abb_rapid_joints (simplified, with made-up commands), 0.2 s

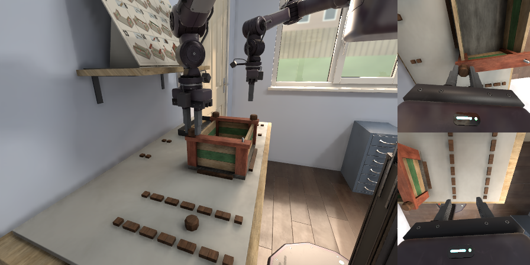R joints 89 42 -108 108 -73 -7 145, 424 -167 178, 0 0 -100, 17 -98 0, 60. L joints 88 42 -112 87 -66 0 35, 507 244 141, 0 0 -100, -99 16 0, 26. Torso joints 948. Camera 251 702 323, 43 -83 -34, -89 -45 -3
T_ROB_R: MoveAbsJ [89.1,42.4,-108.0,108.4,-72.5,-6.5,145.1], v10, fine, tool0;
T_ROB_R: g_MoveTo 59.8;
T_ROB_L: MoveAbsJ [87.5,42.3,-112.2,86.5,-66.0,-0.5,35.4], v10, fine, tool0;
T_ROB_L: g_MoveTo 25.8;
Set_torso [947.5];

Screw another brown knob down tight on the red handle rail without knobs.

T_ROB_R: MoveAbsJ [89.1,42.3,-108.0,108.3,-72.5,-6.5,145.1], v10, fine, tool0;
T_ROB_L: MoveAbsJ [88.0,41.9,-113.3,86.2,-65.3,0.1,27.5], v30, fine, tool0;
T_ROB_L: g_MoveTo 0.0;
